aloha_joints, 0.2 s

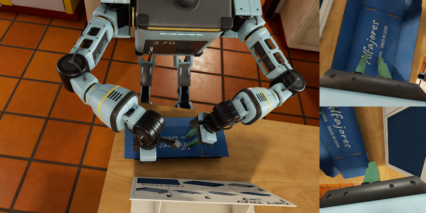R joints 121 26 -86 79 89 -93 -37, 596 -140 72, 0 0 -100, 100 1 0, 0. L joints 104 30 -77 101 85 -73 -23, 506 33 17, 0 -43 -90, -100 0 -1, 30. Torso joints 333. Base. Camera 982 -192 942, -56 11 -82, 6 99 9
[1.817, 0.532, -1.346, 1.764, 1.482, -1.268, -0.402, 0.27, 2.118, 0.446, -1.506, 1.374, 1.554, -1.625, -0.649, 0.00, 0.333, 0.000, 0.000, 0.000]

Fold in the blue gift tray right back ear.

[1.803, 0.527, -1.361, 1.754, 1.464, -1.259, -0.402, 0.27, 2.093, 0.458, -1.513, 1.357, 1.533, -1.604, -0.679, 0.00, 0.332, 0.000, 0.000, 0.000]
